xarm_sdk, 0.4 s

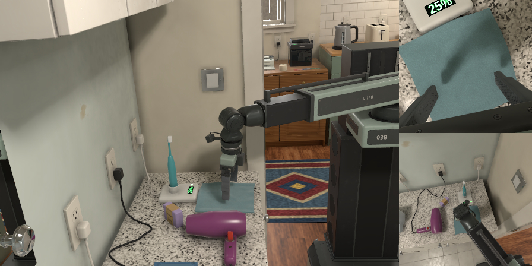R 314 -613 47, -10 -7 -99, -97 23 8, 104. Camera 1523 -555 714, -93 -11 -36, -9 99 -8
arm.set_servo_cartesian([313.8, -612.7, 46.6, 175.4, -5.1, -102.9])
arm.set_gripper_position(806)

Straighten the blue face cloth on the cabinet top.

arm.set_servo_cartesian([310.7, -579.6, 44.3, 179.7, -0.4, -94.3])
